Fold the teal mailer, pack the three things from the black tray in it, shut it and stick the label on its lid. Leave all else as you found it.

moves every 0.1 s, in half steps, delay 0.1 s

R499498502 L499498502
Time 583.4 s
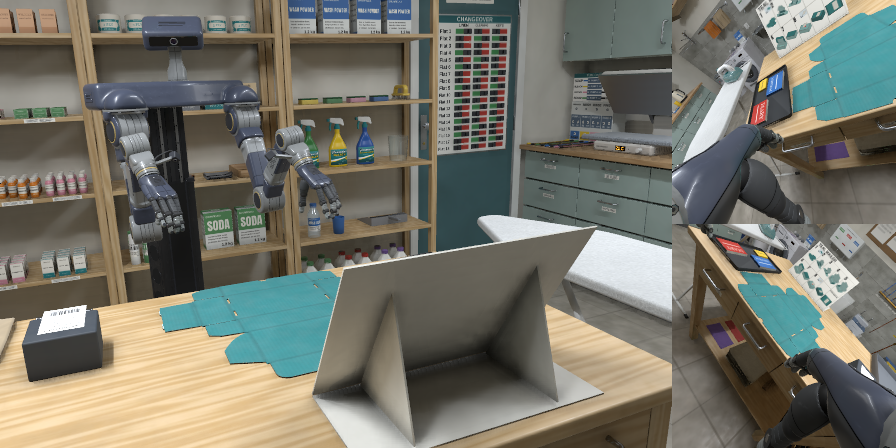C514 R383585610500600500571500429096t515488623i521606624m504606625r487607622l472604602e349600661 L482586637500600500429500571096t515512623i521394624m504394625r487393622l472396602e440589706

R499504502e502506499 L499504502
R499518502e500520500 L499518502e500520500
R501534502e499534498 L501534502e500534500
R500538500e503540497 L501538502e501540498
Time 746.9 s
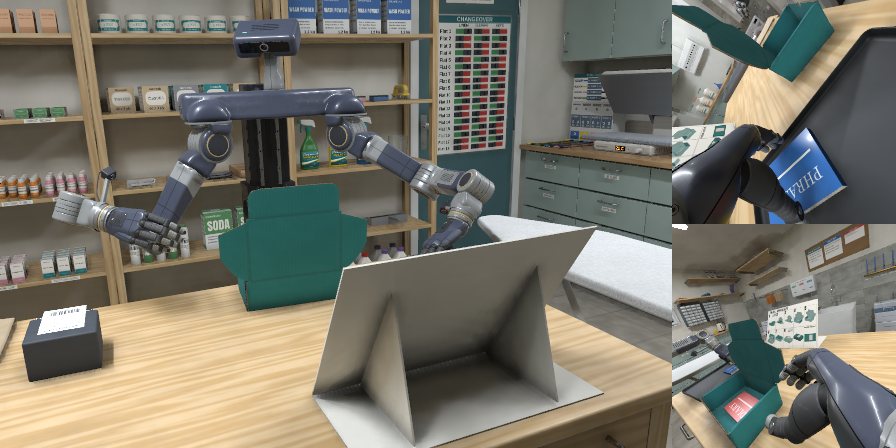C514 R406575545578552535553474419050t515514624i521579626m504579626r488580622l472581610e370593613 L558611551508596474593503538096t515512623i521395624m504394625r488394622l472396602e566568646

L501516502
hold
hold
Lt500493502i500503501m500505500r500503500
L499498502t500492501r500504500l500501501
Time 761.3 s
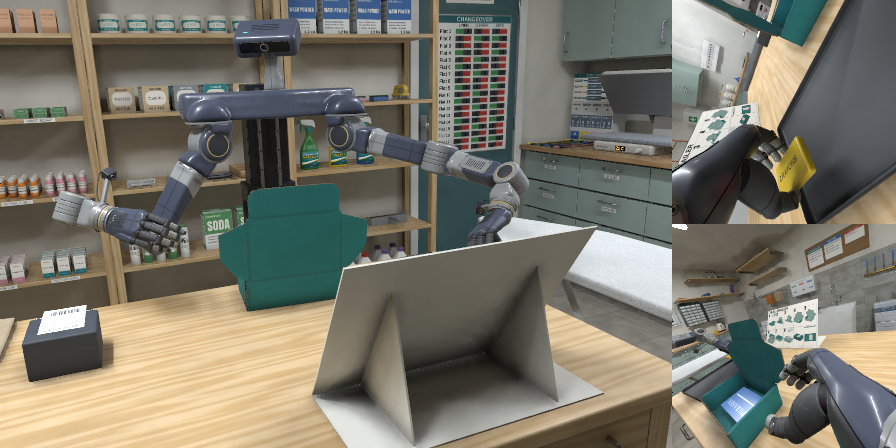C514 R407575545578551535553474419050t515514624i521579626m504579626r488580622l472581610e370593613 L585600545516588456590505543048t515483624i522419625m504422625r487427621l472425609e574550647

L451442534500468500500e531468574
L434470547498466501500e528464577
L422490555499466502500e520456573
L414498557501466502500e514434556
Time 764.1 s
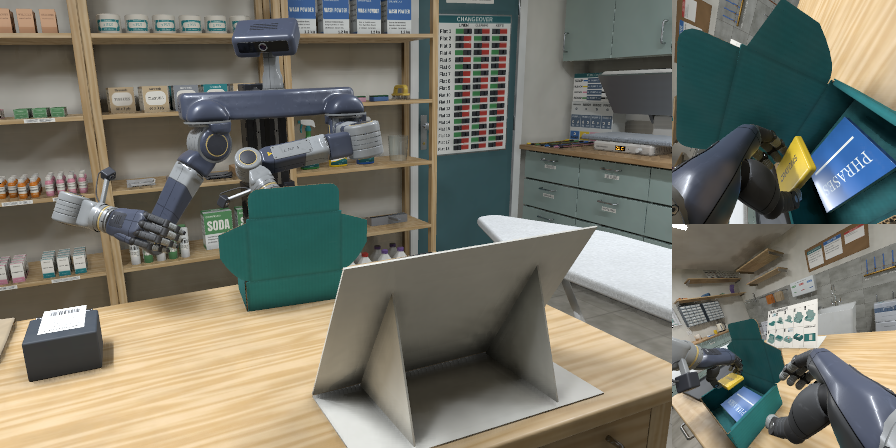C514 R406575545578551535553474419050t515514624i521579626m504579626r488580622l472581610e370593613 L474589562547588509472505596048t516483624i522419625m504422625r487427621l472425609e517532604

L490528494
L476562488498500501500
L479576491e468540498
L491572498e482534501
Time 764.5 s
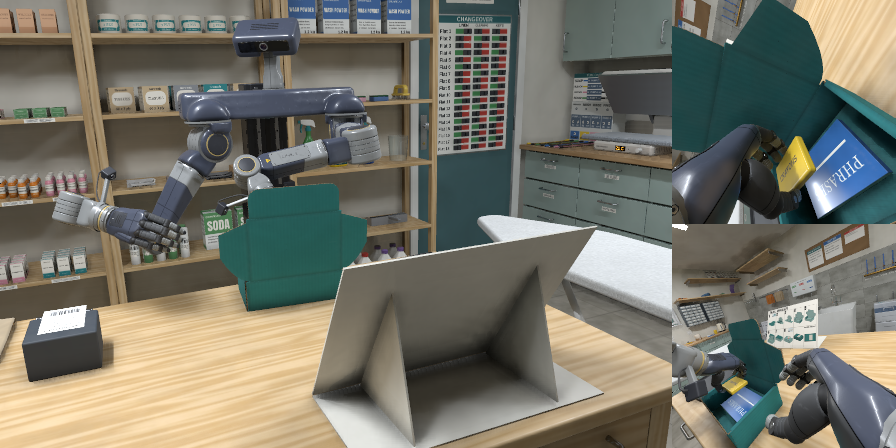C514 R406575545578551535553474419050t515514624i521579626m504579626r488580622l472581610e370592613 L471596560547588508472506596048t515483624i522419625m504422625r487427621l472425609e514536603

L501554502e490526501
L501534502
L498516501
hold
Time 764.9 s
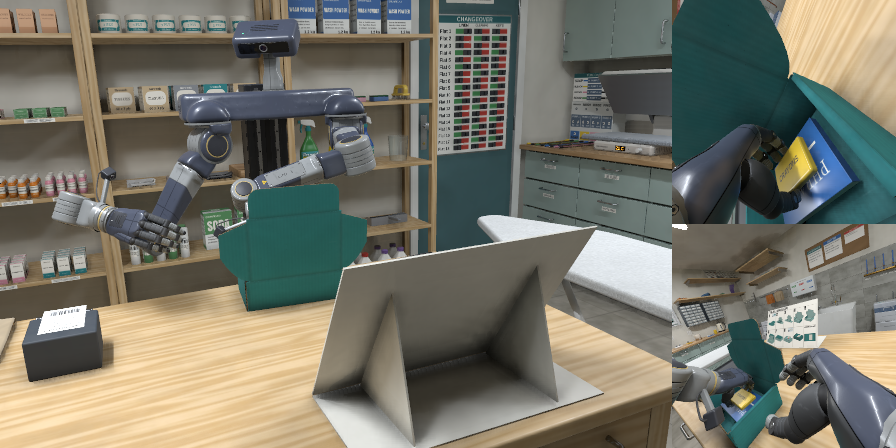C514 R406575545578551535553474419050t515514624i521579626m504579626r488580622l472581610e370593613 L470608559547588508472506596048t515484624i522419625m504422625r487427621l472425609e511542603

hold
hold
L499504504t502482497i499512498m501505499
L499502504t501492499i500505500m500502500
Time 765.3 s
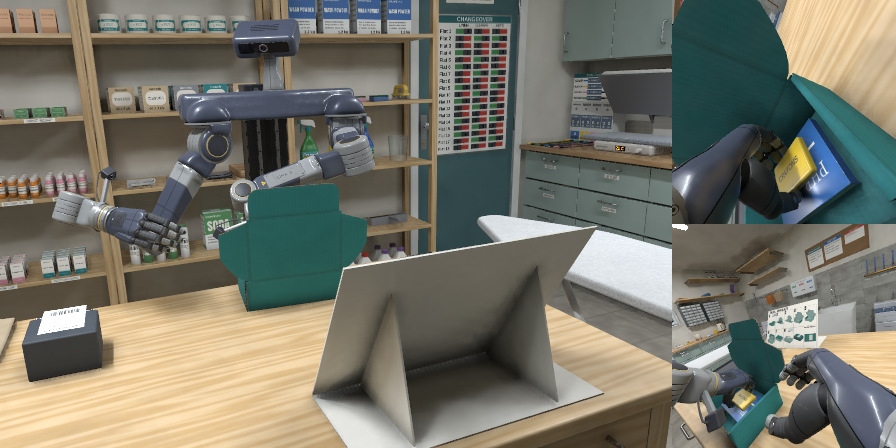C514 R406575546578551535553474419050t515514624i521579626m504579626r488580622l472581610e370593613 L470608559547588507472507596048t514484624i521420625m503422625r487427621l472425609e511542603

L499498504t500501500i500499500m500499500l500499500
L500490506t500502500i500498500m500498500r500498500l500498500
L502470506501500502500t500503500i500497500m500497500r500496500l500496500
L502446508499500504500t500504500i500497500m500495500r500495500l500495500
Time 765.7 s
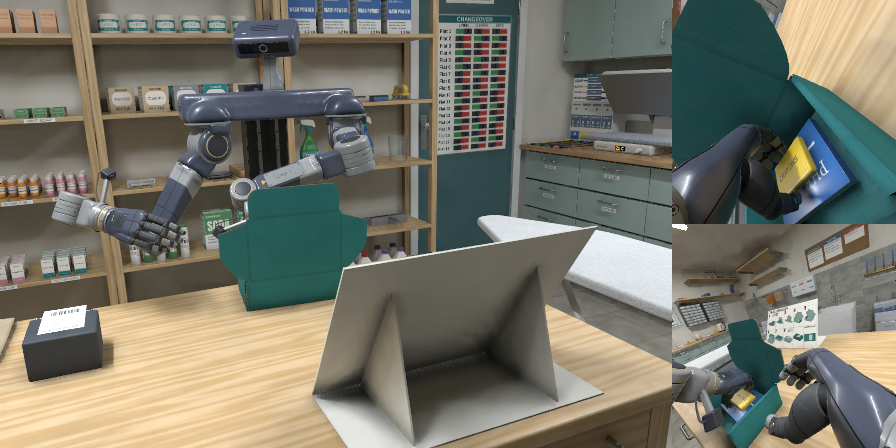C514 R406576545578551535553474419050t515514624i521579626m504579626r488580622l472581610e370593613 L469607559547588508472506596052t514486624i521417625m503421625r487426621l472423609e511542603

L508422512494498516500t500509500i500494500m500493500r500487500l500487500e540462501
Re502496499 L519408516489498526500t500507500i500497500e566456507
L544418517485498529500e594462518
L572438520485496529500t501493501i500504500m501505501r500505500l500505500
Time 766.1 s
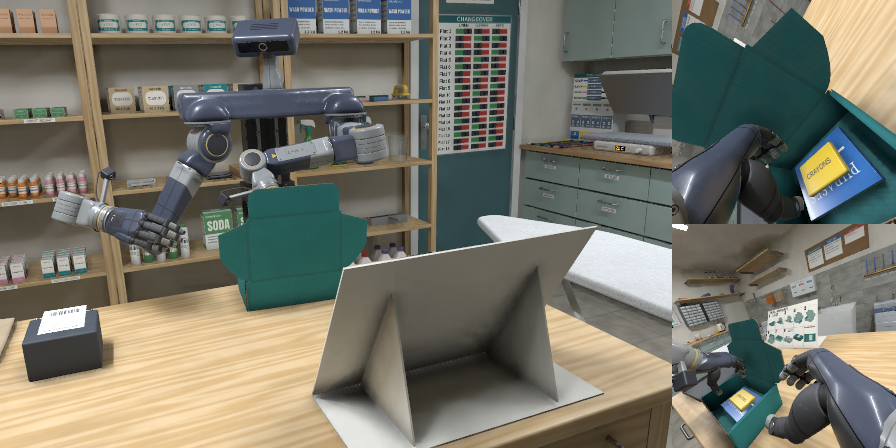C514 R406575545578551535553474419050t515514624i521579626m504579626r488580622l472581610e370593613 L472590561534594502471509595065t514493624i521412626m503414625r487414622l472410609e520534604

L590460519486496531500t501493501i500511500m501505501r500505500l500511500
L600478518486496531500t501494500r500505500e632508565
L603486521486496531500t500496500i500505500m500505500r500505500l500503500e631514584
L601488522483498530500i500502500m500505500l500501500e626520602
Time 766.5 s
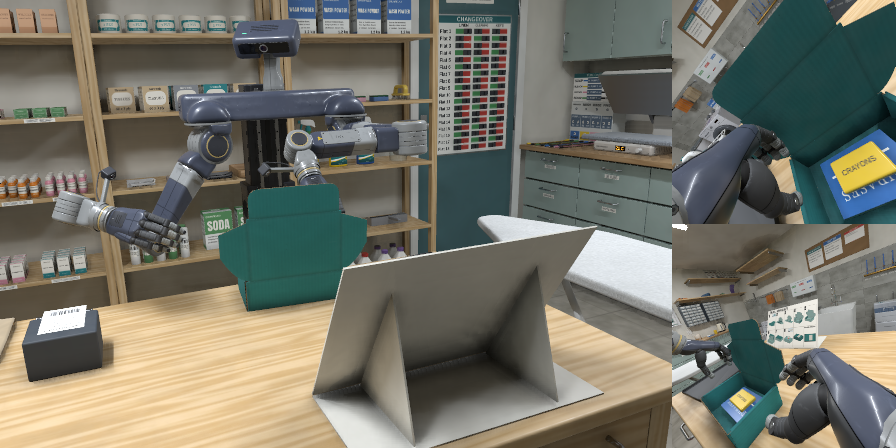C514 R406575545578551535553474419050t515514624i521579626m504579626r488580622l472581610e370593613 L491582565512599491466512593051t515487625i521422626m504418626r487418622l473420609e548533615

L602490524485498529500t500499500i500502500m500501500e615532622
Re499496498 L604490523486496531500t500492499i500505499m500502499l500501500e598540637
L601490520486496531500t500498500i500501500e577542643
L598494518485496529500i500499500m500502500e557548646
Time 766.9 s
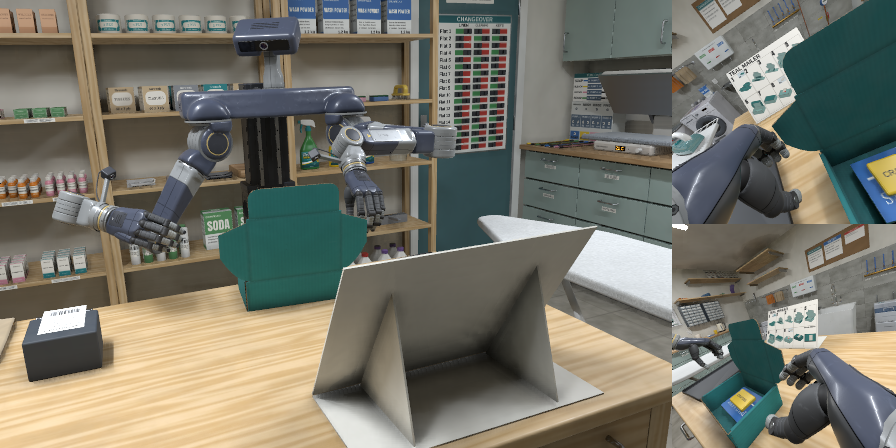C514 R406576545578551535553474419050t515514624i521579626m504579626r488580622l472581610e370592613 L512580569489597480461515591043t515482624i521426625m504422625r487422622l473421609e573539641

L598490516483496530500e537546648
L598492518486498531500e519542644
L603490519486498531500e501536632
L598490518485496529500e492530612
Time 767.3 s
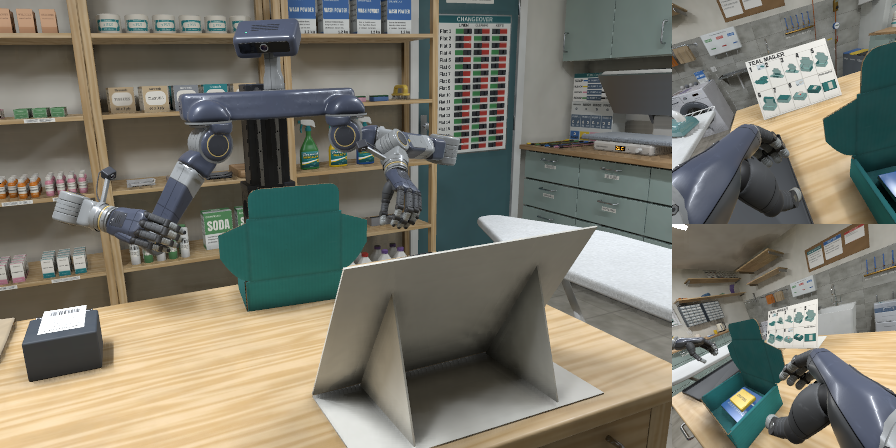C514 R406575545578551535553474419050t515514624i521579626m504579626r488580622l472581610e370593613 L533578572468589469456515588044t515483625i521424625m504423625r487422622l473421609e581549673

L561494512490496517500e492514562
L520498505e497506519
L500500500500500500500
L498500501
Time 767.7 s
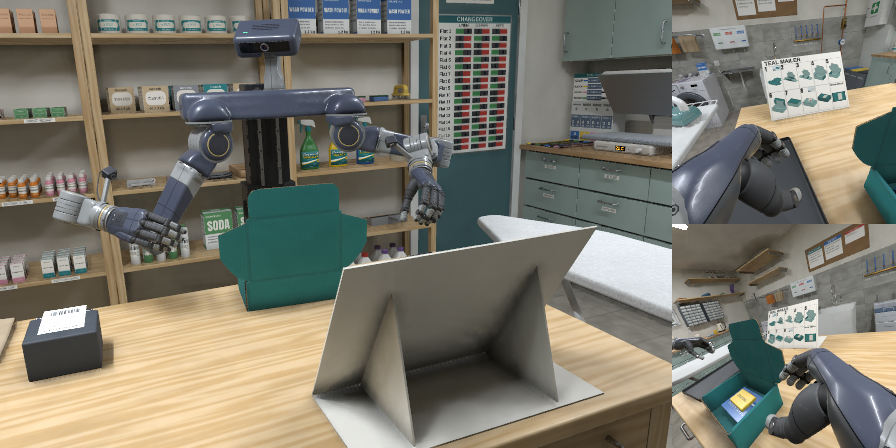C514 R407575546578552535553474419050t515514624i521579626m504579626r488580622l472581610e370593613 L543577574459583463452515587044t515483625i521424625m504423625r487422622l473421609e580552688

hold
hold
hold
hold
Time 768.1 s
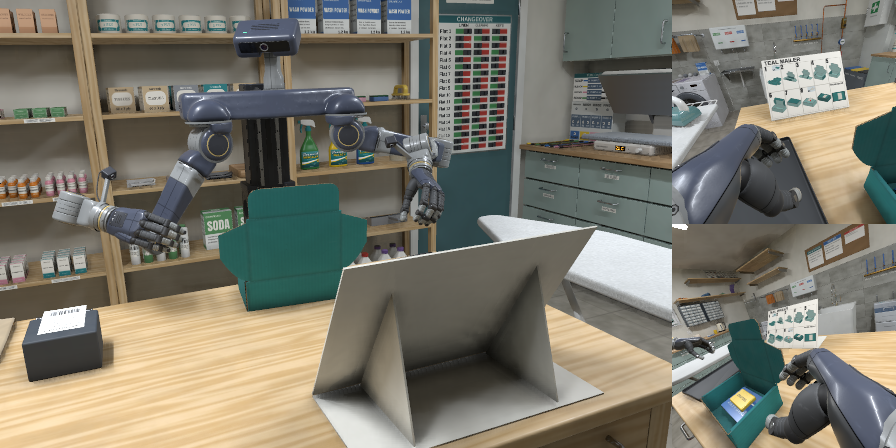C514 R407575546578552535553474419050t515514624i521579626m504579626r488580622l472581610e370593613 L543577574459583463452515587044t515483625i521424625m504423625r487422622l473421609e580553689

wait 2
L499500502 B496498498
B485492491
B471485483
B461480478
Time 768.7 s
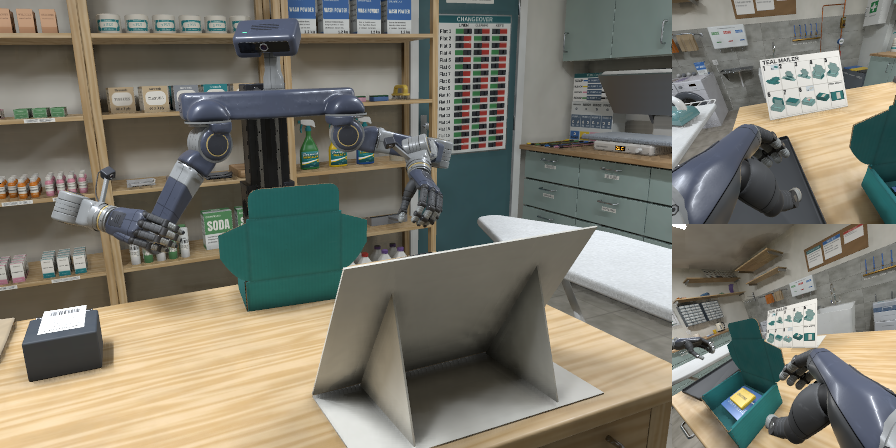C514 R404576547578552534552475419050t515514624i521579626m504579626r488580622l472581610e367593616 L541578574458583464453515587044t515483625i521424625m504423625r487422622l473421609e577553689

B457478476
B460480477
B471486483
B486493492
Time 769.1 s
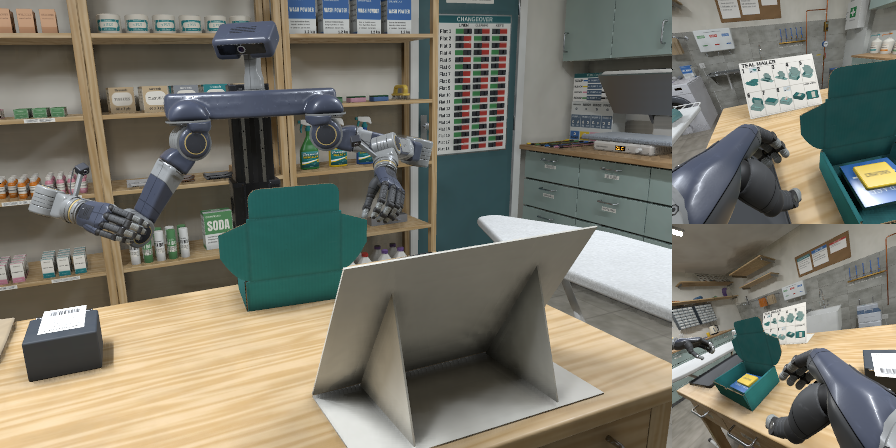C514 R378575566581551528546473415050t515514624i521579626m504579626r488580622l472581610e348593636 L516576583457584466460516590044t515483625i521424625m504423625r487422622l473421609e563553694

hold
hold
hold
hold
